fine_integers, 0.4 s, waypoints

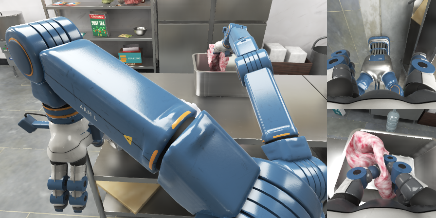R 110 -931 226, 8 -76 -65, -99 -11 0, 0, tips 0 -8 112, 19 5 118, -18 8 112. L 487 -71 322, 0 0 -100, 0 -100 0, 115, tips 0 72 116, 15 -71 117, -15 -71 117. Camera 316 199 635, 7 -82 -56, -100 -7 -2
10985,-93130,22615,18083,-16310,8404,0,0,-831,11169,1880,528,11791,-1757,806,11201,48662,-7120,32194,31413,-12,-10,11460,0,7197,11557,1521,-7064,11730,-1519,-7063,11730

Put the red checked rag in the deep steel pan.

10114,-93989,15022,18494,-16961,7664,0,0,505,10053,1570,-1123,10622,-1540,70,10688,48622,-7145,32202,31416,-12,-4,11460,0,7197,11557,1521,-7064,11730,-1519,-7063,11730
